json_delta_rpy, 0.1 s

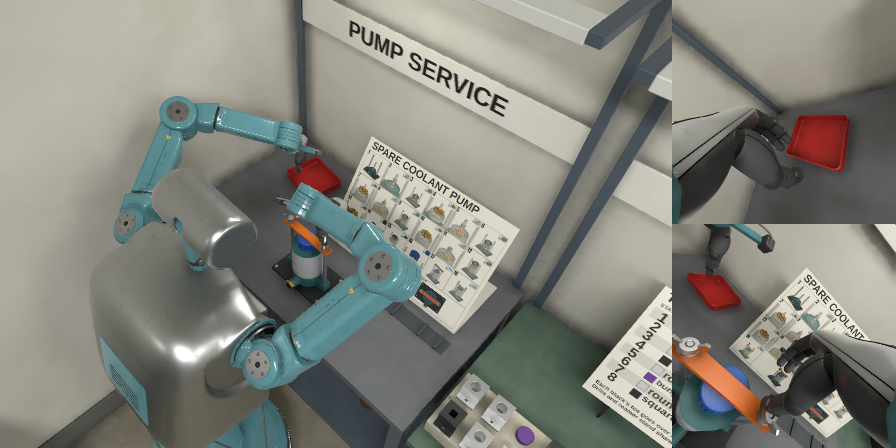R 465 -47 218, 0 0 -100, 100 5 0, 49, tips 17 12 125, 24 77 125, 7 77 125. L 622 243 154, 0 0 -100, -76 -65 0, 38, tips 15 -20 124, 23 -74 125, 6 -73 125. Base. Camera -157 -635 1240, 48 44 -76, 70 -71 3

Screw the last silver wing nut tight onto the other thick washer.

{"right": {"position": {"x": 1.3, "y": -4.9, "z": 0.7}, "rotation": {"roll": 0.0, "pitch": 0.1, "yaw": 0.6}, "grip": 0.33}}
